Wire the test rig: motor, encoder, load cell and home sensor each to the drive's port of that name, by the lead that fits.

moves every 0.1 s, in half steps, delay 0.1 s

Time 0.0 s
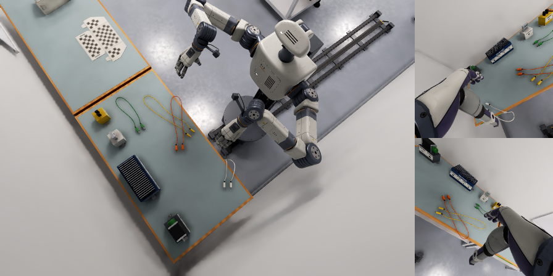C575 R493769411500600500420500440096t515488623i521606624m504606625r487607622l472604602e498757500 L538765324500600500580500560096t515512623i521394624m504394625r487393622l472396602e623746295

hold
Rm500498500
Ri498500500m500481499r500489501l500498501
Ri496500500m500456485r500458494l502476507
Ri495500500m502445462r502437467l506446496
Rm502460457r503450448l507440468
Ri498500500m502483470l505462455
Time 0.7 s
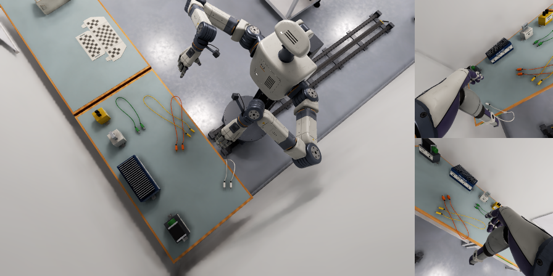C575 R493769411500600500420500440075t515488623i517605624m505552599r489549602l476561605e498757500 L538765324500600500580500560096t515512623i521394624m504394625r487393622l472396602e623746295

Rl501489465
Rm500499494l500500486
Rm500500495r500501495l500501494
L501478502502500499500
L504442504504502496500
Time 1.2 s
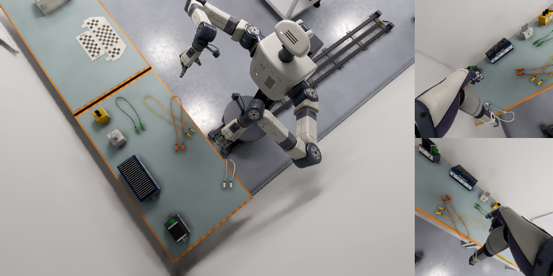C575 R493769411500600500420500440072t515488623i515605624m506543575r490540568l478538561e498757500 L538764324500600500580500560096t515512623i521394624m504394625r487393622l472396602e623746295

L507414510508504494500
L510400511510504493500e488446526
L513400512509504491500e496432533
L517398512511504490500e505422540
L520398512511504490500e513416547
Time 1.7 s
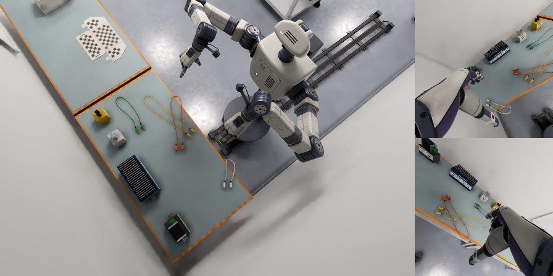C575 R493769411500600500420500440072t515488623i515606624m506543574r490540566l479539560e498757500 L540741326507599508581490557096t515512623i521394624m504394625r487393622l472396602e621734301

L522400513511504490500e518416554
L525406514512504492500e514424554
L529412517513504491500e512432555
L530420516512504489500e510440555
L533426517512504489500e504450552
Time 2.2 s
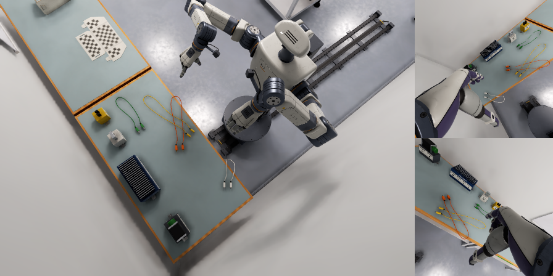C575 R493769411500600500420500440072t515488623i515606624m506543574r490540566l479539560e498757500 L547716331516597518582476552096t515512623i521394624m504394625r487393622l472396602e624714314

L536438518512504489500e503460546
L538444517511504490500e502468539
L539454519511504490500e511468539
L540462518511504490500e523462546
L541470520511504490500e533460553
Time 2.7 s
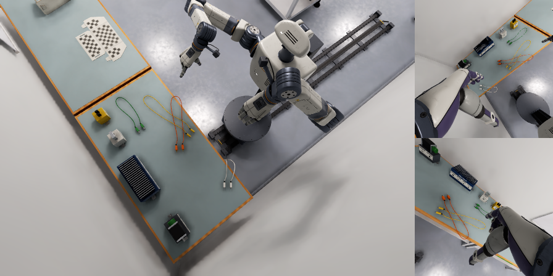C575 R493769411500600500420500440072t515488623i515606624m506543574r490540566l479539560e498757500 L557702336526593528581464546096t515512623i521394624m504394625r487393622l472396602e625703326

L540476518512504492500e535464552
L539484516510502493500e535470547
L536490513508502494500e532476542
L525494510506502495500e522484529
Le509492513
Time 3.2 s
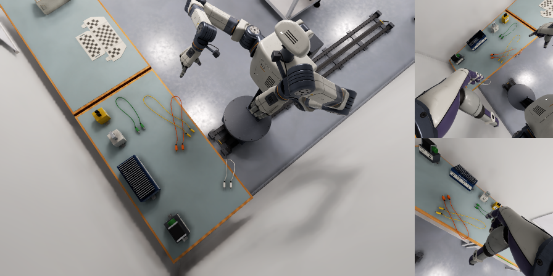C575 R493769411500600500420500440072t515488623i515606624m506543574r490540566l479539560e498757500 L568696340533588535579455540096t515512623i521394624m504394625r487393622l472396602e634695338

L503500501
hold
hold
R500498500 L500498500
R500488500e500490500 L500488500e498490501
R500472500e500472500 L498472501e500472500
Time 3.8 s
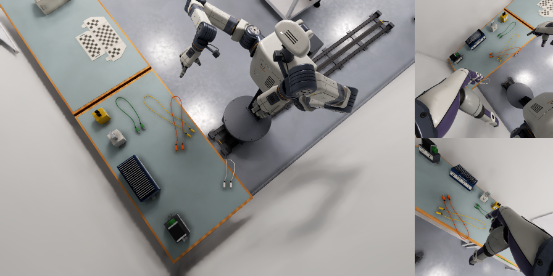C575 R493769411500600500420500440072t515488623i515606624m506543574r490540566l479539560e498757500 L569696341533587535579454540096t515512623i521394624m504394625r487393622l472396602e636694340

R500456500e500456500 L498458501e500458500
R501448502e499452498 L500450500e496454502
R503448501e499454498 L502448499e495456503
R500456500e500456500 L500456500e500456500
R499472498e502464504 L500470500e509462496
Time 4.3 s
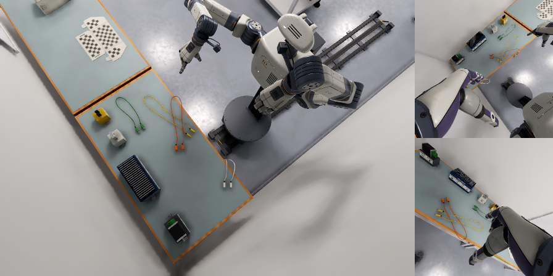C575 R493758411500600500420500440072t515488623i515606624m506543574r490540566l479539560e498747499 L568685341533587535579454540096t515512623i521394624m504394625r487393622l472396602e634684341

hold
R500498500
hold
hold
hold
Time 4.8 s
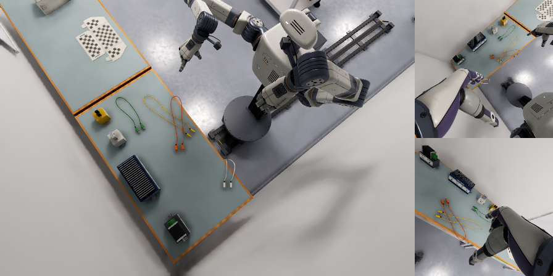C575 R493755411500600500420500440072t515488623i515606624m506543574r490540566l479539560e498742500 L569682341533587535579454540096t515512623i521394624m504394625r487393622l472396602e635679340

hold
B505500506
B516500521
B529500539
B540499553
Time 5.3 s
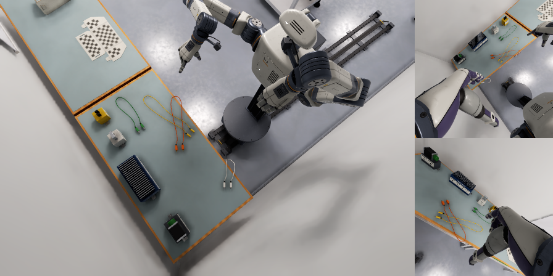C575 R492754407500600500422499438072t515488623i515606624m506543574r490540566l479539560e494742495 L570681339532588536578454542096t515512623i521394624m504394625r487393622l472396602e635679339

B546497560
B548495563
B544494558
B535493547
B521494531
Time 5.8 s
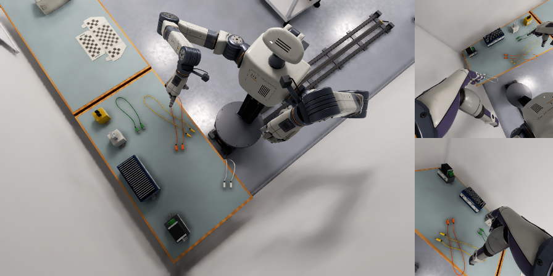C575 R480755363500600501437501422072t515488623i515606624m506543574r490540566l479539560e464742451 L569682313524587543567453558096t515512623i521394624m504394625r487393622l472396602e636679330

B508498512
hold
hold
hold
hold
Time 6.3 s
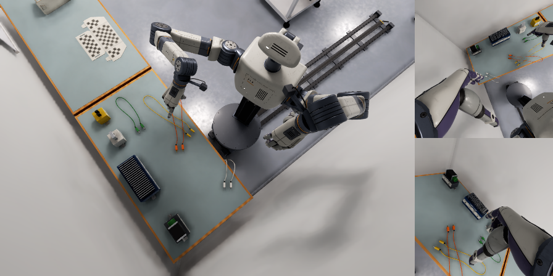C575 R479754354500600500442500419072t515488623i515606624m506543574r490540566l479539560e457742440 L572681310521587544564454562096t515512623i521394624m504394625r487393622l472396602e635679328

hold
hold
hold
hold
hold
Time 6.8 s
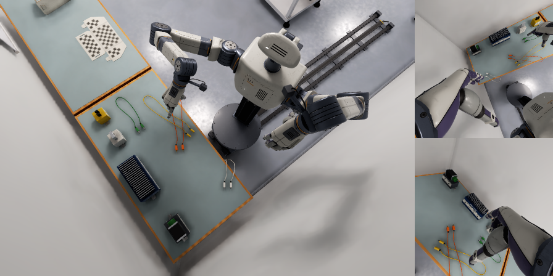C575 R478755354500600500442500419072t515488623i515606624m506543574r490540566l479539560e457742441 L571682309522587544564454561096t515512623i521394624m504394625r487393622l472396602e635679328

hold
R498536492496508496500t500511501i500489501
R498572487488516490500
R499596485484522486500t500514501i500486501
R499600485482524487500t500512500i500487500
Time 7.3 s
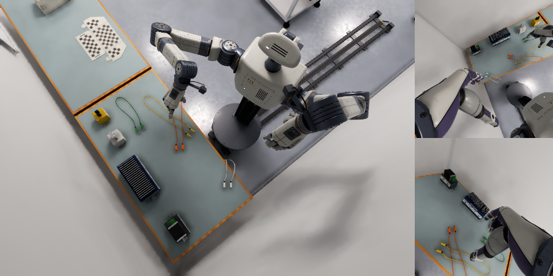C575 R479762352503600496437499422058t515497624i515596625m506543574r490540566l479539560e457745442 L571682309521587544564454561096t515512623i521394624m504394625r487393622l472396602e635679328

R500606482482524487500t500513500i500487500
R500608482480524488500t500512500i500488500
R500606482479524488500t500511500i500488500
R501606484478526491500t500510500i500488500e504532512
R501606484479526493500t500509500i500493500
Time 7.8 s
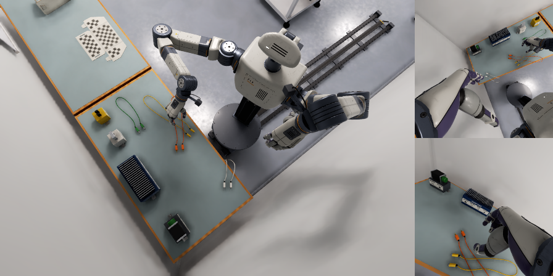C575 R479789347512597478422496438030t515515625i515576625m506543574r490540566l479539560e458757449 L571682309521587544564454562096t515512623i521394624m504394625r487393622l472396602e635679328

R501606484479526493500t500509500i500495500
R502608486479526493500t500502499i500495499
R502606486477526494500t501516496i502480495m500500498r500500498l500501498
R501606484476526496500t500506499i500495499m500501500r500500499l500501500
R501608484477526498500t501519495i502485495m500500498r500500498l501501498e505564466
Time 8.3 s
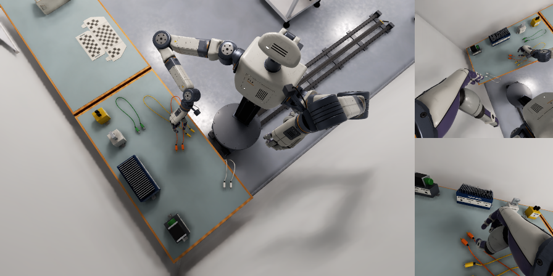C575 R479816342511590457409491459011t515527623i516562624m506543574r490540566l478539559e458768447 L571682309521587544564454562096t515512623i521394624m504394625r487393622l472396602e635679328

R504604485477526498500t499494502i498510503m500500501r500500501l501500501e508564462
R504596485479524499500e512568462
R504584489482522500500e515564468
R502564490485518501500e514552475
R500536496
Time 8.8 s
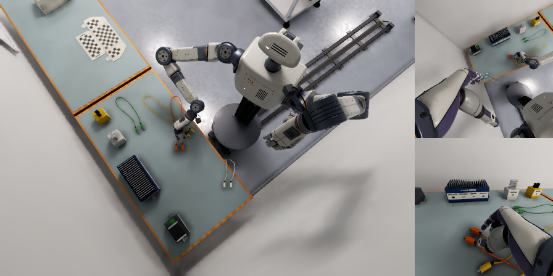C575 R479842338501580439402487482011t515528624i515565626m506544574r490540566l479539560e461785438 L571682309521587544564454562096t515512623i521394624m504394625r487393622l472396602e635679328

hold
hold
hold
hold
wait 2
R504514476498502501500
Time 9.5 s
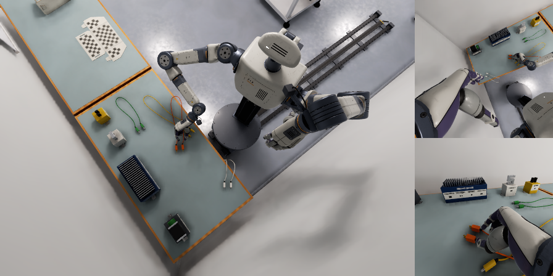C575 R479847337498577437402486486013t515527624i515566626m506544574r490540566l479539560e462789436 L571682309521587544564454562096t515512623i521394624m504394625r487393622l472396602e635679328

R508528453
R508540453
R504542469t500506500i500494500
R504538485e508516480
R503528496i501493500e505510488
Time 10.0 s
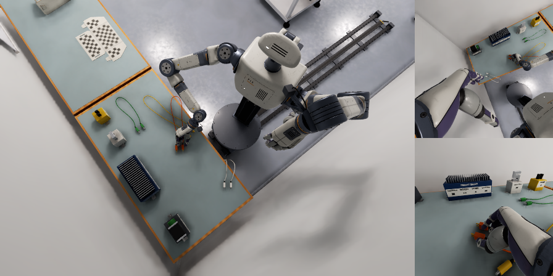C575 R481854329497577436402486487011t515528624i515565626m506544574r490540566l479539560e464795428 L571682309521587544564454561096t515512623i521394624m504394625r487393622l472396602e635679328

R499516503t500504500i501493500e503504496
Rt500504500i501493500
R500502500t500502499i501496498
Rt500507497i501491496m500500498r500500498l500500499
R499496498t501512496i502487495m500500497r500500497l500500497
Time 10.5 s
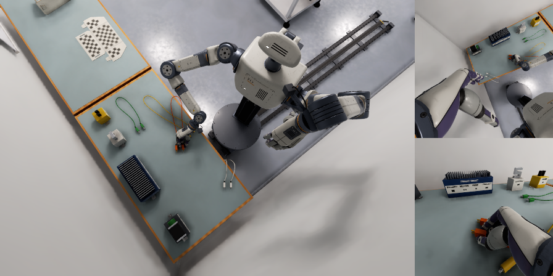C575 R481858328497577436402486487003t515533625i516558627m506544574r490540566l479539560e465796427 L571682309521587544564454562096t515512623i521394624m504394625r487393622l472396602e636679328

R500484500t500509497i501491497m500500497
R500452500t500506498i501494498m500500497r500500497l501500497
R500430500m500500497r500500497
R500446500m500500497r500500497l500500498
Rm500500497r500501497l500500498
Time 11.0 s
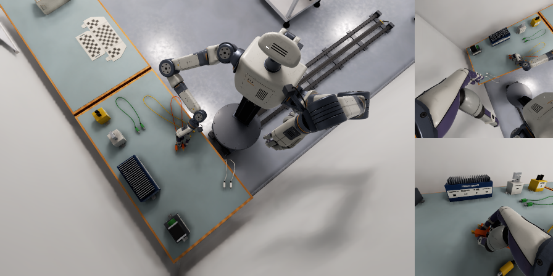C575 R481849328497577436402486487003t515533624i516557625m506544570r490540562l479539556e463793428 L571682309521587544564454562096t515512623i521394624m504394625r487393622l472396602e635679328

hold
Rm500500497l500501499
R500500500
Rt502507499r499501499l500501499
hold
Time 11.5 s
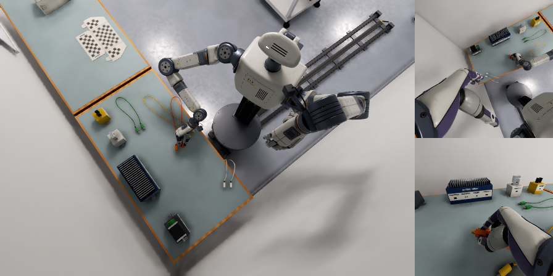C575 R481847328497577436402486487003t515533624i516557625m506544565r491541559l479540554e463792428 L571682309521587544564454562096t515512623i521394624m504394625r487393622l472396602e635679328

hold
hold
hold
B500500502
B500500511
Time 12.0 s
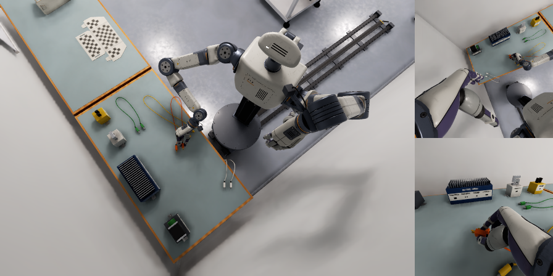C575 R481847328497577436402486487003t515533624i516557625m506544565r490542558l478541553e463792429 L571682309521587544564454562096t515512623i521394624m504394625r487393622l472396602e635679328

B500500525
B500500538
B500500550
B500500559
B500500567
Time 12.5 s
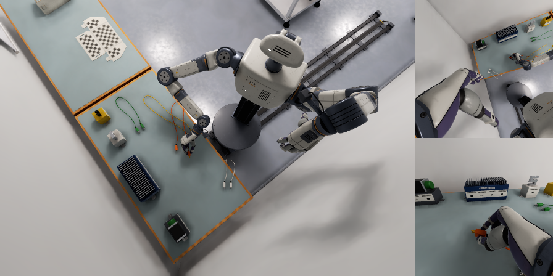C575 R492847314506577436404486475003t515533624i516557625m506544565r490542558l478541553e462792414 L585682307516587546555454569096t515512623i521394624m504394625r487393622l472396602e644679333

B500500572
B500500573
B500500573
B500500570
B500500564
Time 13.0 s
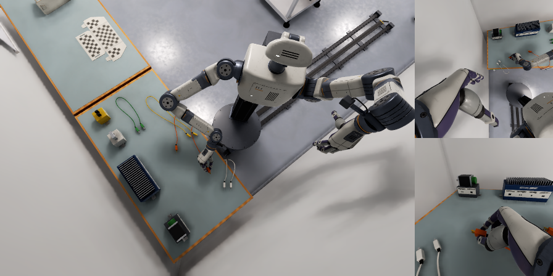C575 R523847289523577440415486449003t515533624i516557625m506544565r490542558l478541553e466792377 L613682307502587549534454582096t515512623i521394624m504394625r487393622l472396602e663679349

B500500556
B500500547
B500500535
B500500522
Rt500507498 B500500509
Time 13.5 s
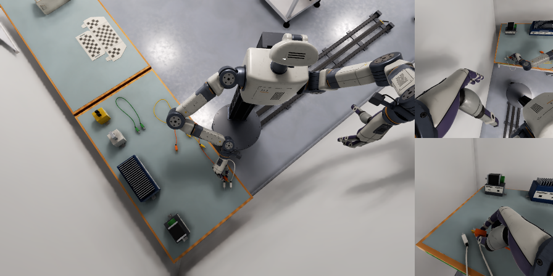C575 R546847278533577445425486435003t515533624i516557625m506544565r490542558l478541553e475792352 L632682312493587548519454587096t515512623i521394624m504394625r487393622l472396602e674679363

hold
hold
B500500501
hold
hold
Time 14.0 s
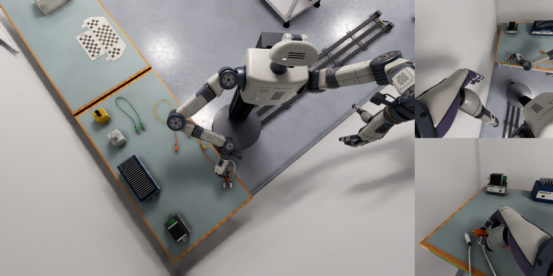C575 R547847277534577446426486434003t515533624i516558625m506544565r490542558l478541553e476792350 L632681313493587548518454587096t515512623i521394624m504394625r487393622l472396602e675679365

hold
R494478492507512492500
R487454482516522483500
R486442476518528478500t501508498
R486444476517528476500t501509497i501492497r500501499
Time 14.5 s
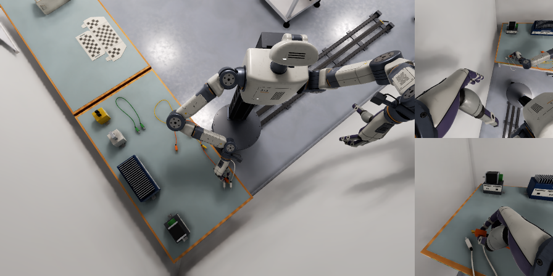C575 R545841275535578447419496441003t515533624i516558625m506544565r490542558l478541553e476791349 L632681313493587548518454587096t515512623i521394624m504394625r487393622l472396602e675679365

R487446478517528476500t501507498i501494498e500474482
R484446477514528475500
R480448474514528475500
R478452469513528473500
R475458463511530472500
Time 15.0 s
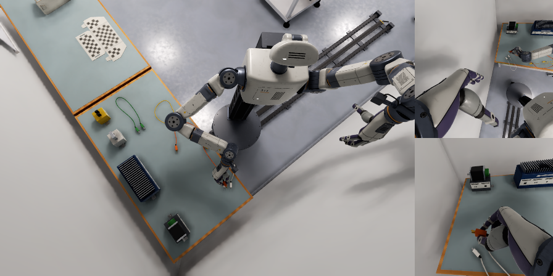C575 R541827269539576449409523465003t515533624i516558625m506544565r490542557l478541553e475785345 L632682313493587548518454587096t515512623i521394624m504394625r487393622l472396602e675679365

R470468459509530473500
R469482455507528474500
R467494452506528472500e502494495
R467506452505528470500
R465510453502528472500
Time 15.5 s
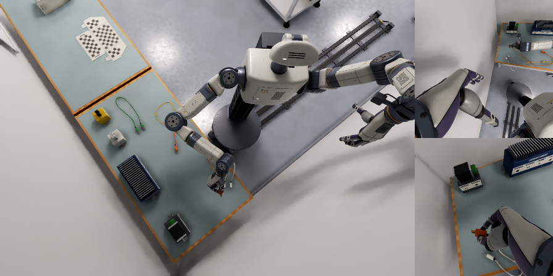C575 R533821257543570443412547491003t515533624i516558625m506544565r490542557l478541553e476783343 L632682313493587548518454587096t515512623i521394624m504394625r487393622l472396602e675679365

R466520454502528472500
R468522454499530471500
R469526457499530471500
R470528459497528472500t502509498i501492498m500501499l500501499
R470530459495528473500t502506498i501494498
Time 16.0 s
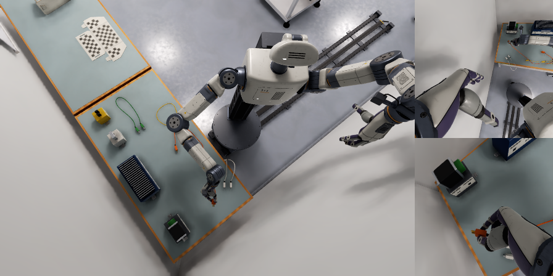C575 R525826245544559432428568513003t515533624i516558625m506544565r490542557l478541553e478786343 L632682313493587548518454587096t515512623i521394624m504394625r487393622l472396602e675679365

R469530460493528472500
R470530462491528473500t501506498i501493498
R471530461491528473500t501508498i501492498e517532503
R471530461489528474500t501510497i501490497m500500499r500500499e530552503
R471532461489530474500t502508498i501492497e544568507
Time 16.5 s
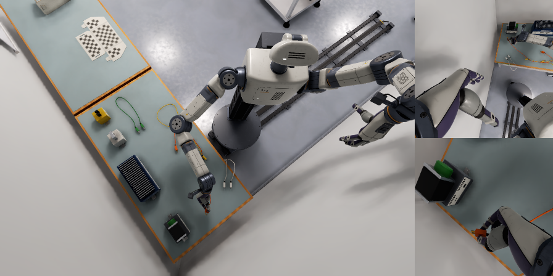C575 R517833234537543418452585523003t515534624i516558626m506545564r490542557l478542552e481793343 L632682313493587548518454587096t515512623i521394624m504394625r487393622l472396602e675679365

R469536464487530475500t501509498i502489496r500501499l500500499e552574510
R468538467486530476500t501511497i502487496e556568510
R469540469484530477500t501512496i502486495e558564509
R470538471482530478500t502514496i502485495e563556504
R468540471480530479500e564550503
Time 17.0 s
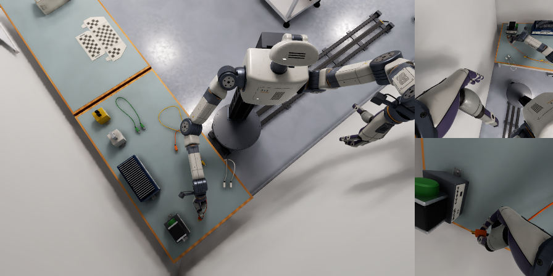C575 R508843224522526406479595521002t514534624i516557626m506545563r490543556l478542551e495810345 L632682313493587548518454587096t515512623i521394624m504394625r487393622l472396602e675679365

R468540471480530479500m500500499e564540499
R470538475482528482500i503484494e560530495
R474534479484524486500e552522492
R485520488489516492500
hold
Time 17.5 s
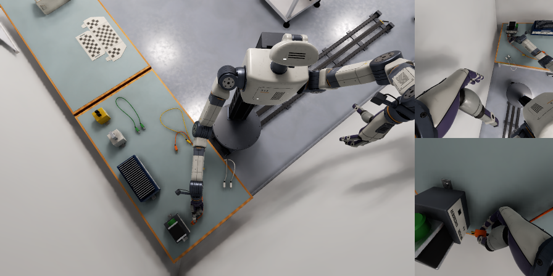C575 R500852218502509400499600509002t514533624i517557626m506545562r490543556l478542551e510819344 L632682313493587548518454587096t515512623i521394624m504394625r487393622l472396602e675679365

Rt502513496i502487495
Rt502509498i501491497
Rt502507498i501492497m500500501
R501500497m500500502r500499501l501500501
hold
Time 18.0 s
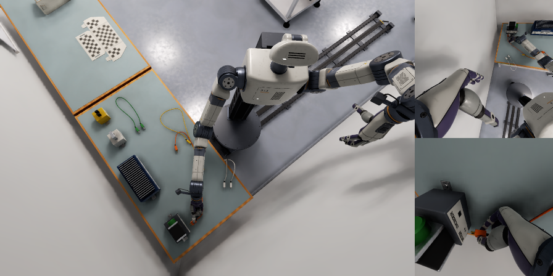C575 R499852218501508400499600508003t514533624i517557626m506545563r490543556l478542551e511820344 L632682313493587548518454587096t515512623i521394624m504394625r487393622l472396602e675679365

hold
hold
hold
hold
hold
